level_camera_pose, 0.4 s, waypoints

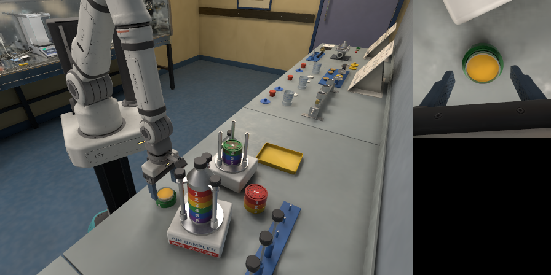R -137 554 538, 0 100 0, -57 0 -82, 81. Base. Camera 613, 0 56 83, 100 0 0
R466638385500600500443500418081 B500500500

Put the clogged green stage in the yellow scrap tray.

R485606395
